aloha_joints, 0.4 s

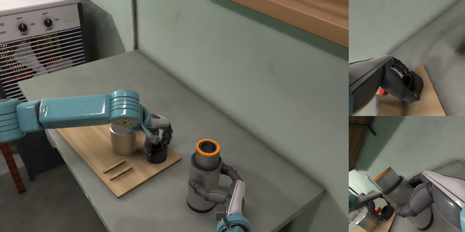R joints 45 9 -35 73 79 -28 32, 621 47 104, 1 98 -17, 100 -1 0, 64, tips 15 9 124, 21 88 126, 4 88 125. L joints 68 35 -60 86 34 -78 58, 631 242 45, 0 0 -100, -97 -26 0, 69, tips 15 -5 125, 21 -89 126, 4 -89 125. Torso joints 290. Camera 217 -274 673, 54 58 -61, 75 -65 4
[1.192, 0.618, -1.054, 1.493, 0.593, -1.362, 1.011, 0.72, 0.015, -0.005, 0.125, 0.021, -0.089, 0.126, 0.004, -0.089, 0.125, 0.777, 0.165, -0.606, 1.281, 1.383, -0.495, 0.556, 0.67, 0.015, 0.009, 0.124, 0.021, 0.088, 0.126, 0.004, 0.088, 0.125, 0.290]

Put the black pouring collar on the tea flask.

[1.178, 0.618, -1.057, 1.491, 0.583, -1.350, 1.017, 0.74, 0.015, -0.003, 0.125, 0.021, -0.088, 0.126, 0.004, -0.088, 0.125, 0.777, 0.165, -0.605, 1.281, 1.385, -0.495, 0.552, 0.52, 0.016, 0.046, 0.116, 0.020, 0.064, 0.123, 0.004, 0.073, 0.122, 0.290]
